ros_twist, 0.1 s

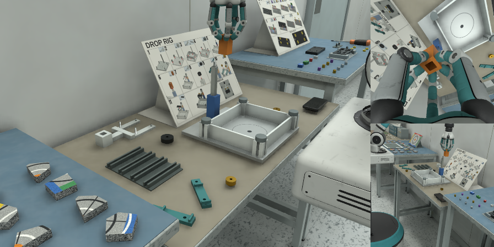R 578 -255 292, 0 -2 -100, -3 100 -2, 29, tips 0 -24 147, 20 -7 147, 12 19 146, -12 18 146, -22 -7 146. Base. Camera 36 642 471, 56 -71 -42, -79 -62 0

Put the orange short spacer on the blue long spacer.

twist: {linear: {x: 0.010, y: 0.101, z: 0.001}, angular: {x: 0.00, y: 0.00, z: 0.00}}
gripper: {position: 0.014}
thumb: {thumb_x: 0.000, thumb_y: 0.000, thumb_z: 0.000}
index: {index_x: 0.000, index_y: 0.000, index_z: 0.000}
middle: {middle_x: 0.000, middle_y: 0.000, middle_z: 0.000}
ring: {ring_x: 0.000, ring_y: 0.000, ring_z: 0.000}
little: {little_x: 0.000, little_y: 0.000, little_z: 0.000}
cmd_vel: {linear: {x: 0.000, y: 0.000}, angular: {z: 0.00}}
